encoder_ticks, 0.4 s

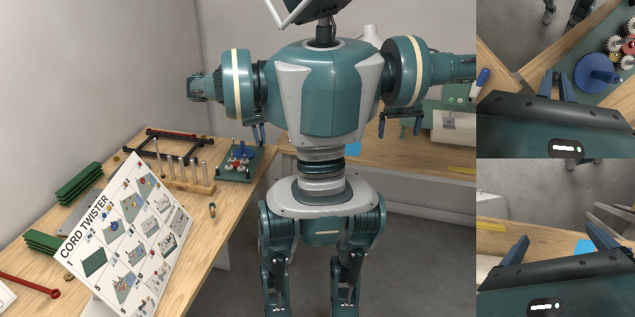R joints 67 88 -94 135 -110 72 -130, 273 -332 149, 0 0 -100, 0 100 0, 110. L joints 67 25 -95 65 96 -80 56, 457 139 50, -35 -11 -93, -30 95 0, 14. Torso joints 485. Base. Camera -903 210 869, 84 2 -55, -3 -100 -7
2815,3049,976,3585,793,2866,573,110,2815,2329,966,2787,3142,1139,2681,14,485,0,0,2048

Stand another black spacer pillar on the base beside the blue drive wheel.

2815,3050,976,3585,794,2867,573,110,2815,2320,947,2770,3153,1155,2671,12,484,0,0,2048
